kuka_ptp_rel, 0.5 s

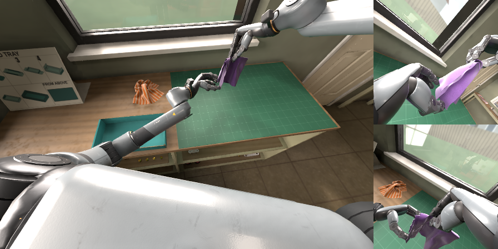R joints 118 62 -130 85 -17 32 155, 639 -87 1114, -15 27 -95, 86 51 1, 0, tips 16 34 124, 24 50 125, 6 51 126, -13 48 121. L joints 18 25 -41 102 7 -18 108, 608 -49 993, 20 -96 -19, -98 -21 2, 41, tips 16 -18 123, 26 -76 124, 6 -76 125, -15 -76 121. Torso joints 678. Base. Head 10 60. Camera 116 11 1416, 49 9 -87, 17 -98 0

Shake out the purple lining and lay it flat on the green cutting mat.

R: GRIP(0.0)
L: PTP_REL {A1 0.42, A2 -1.76, A3 -0.12, A4 -1.23, A5 -0.69, A6 -0.25, A7 -0.37}
L: GRIP(24.3)
L: SET_thumb({thumb_x 0.1, thumb_y -8.4, thumb_z 0.0})
L: SET_index({index_x -0.3, index_y 7.6, index_z 0.0})
L: SET_middle({middle_x 0.0, middle_y 8.9, middle_z 0.0})
L: SET_ring({ring_x 0.4, ring_y 7.8, ring_z 0.0})
